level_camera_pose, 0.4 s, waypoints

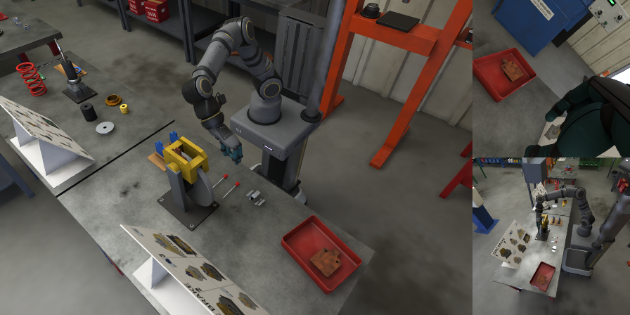R -14 649 590, 0 100 0, 72 0 -70, 20, tips 13 16 104, 13 63 105, 6 36 62. Base. Camera 987, 0 74 67, 100 0 0
R496662397500600500572500430020t500500500i500500500m500500500 B500500500

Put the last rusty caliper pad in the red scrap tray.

R458663413500600500575500433021
